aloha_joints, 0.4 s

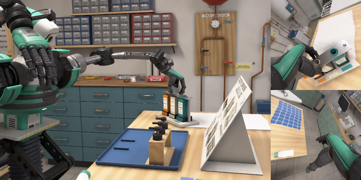R joints 115 83 -67 110 -103 103 -136, 426 -420 336, 0 0 -100, 91 -43 0, 96, tips 15 -12 123, 21 106 124, 4 106 125, -13 107 122, -28 104 102. L joints 130 74 -122 94 65 -75 69, 541 494 146, 0 0 -100, -68 -73 0, 35, tips 16 -19 124, 24 -69 125, 6 -69 125, -10 -43 56, -22 -42 50. Torso joints 255. Camera 963 -1091 435, -37 91 -16, 93 38 -2
[2.269, 1.296, -2.132, 1.635, 1.128, -1.303, 1.204, 0.36, 0.016, -0.019, 0.124, 0.024, -0.069, 0.125, 0.006, -0.069, 0.125, -0.010, -0.043, 0.056, -0.022, -0.042, 0.050, 2.006, 1.453, -1.173, 1.918, -1.795, 1.806, -2.365, 1.00, 0.015, -0.012, 0.123, 0.021, 0.106, 0.124, 0.004, 0.106, 0.125, -0.013, 0.107, 0.122, -0.028, 0.104, 0.102, 0.255]

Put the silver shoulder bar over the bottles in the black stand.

[2.256, 1.297, -2.134, 1.636, 1.122, -1.291, 1.212, 0.21, 0.015, -0.024, 0.123, 0.023, -0.067, 0.125, 0.006, -0.067, 0.124, -0.010, -0.042, 0.056, -0.021, -0.041, 0.051, 2.006, 1.452, -1.173, 1.917, -1.796, 1.806, -2.365, 1.00, 0.015, -0.012, 0.123, 0.021, 0.106, 0.124, 0.004, 0.106, 0.125, -0.013, 0.107, 0.122, -0.028, 0.104, 0.102, 0.255]
